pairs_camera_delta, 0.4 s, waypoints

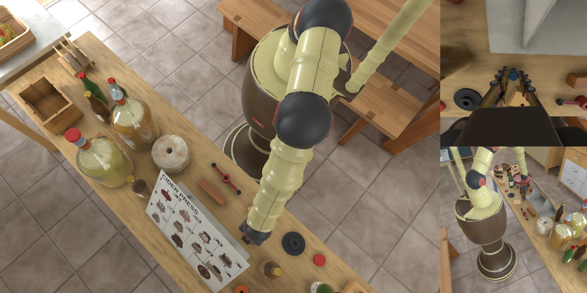R 112 342 1097, 0 36 93, -74 -63 24, 23. Base. Camera 1191, 0 -36 -93

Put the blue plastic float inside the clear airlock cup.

position x=+0 y=+0 z=+0 rotation rx=+0.1 ry=+0.0 rz=+0.0 grip=-8 | base forward=+0 left=+0 turn_left=+0.0
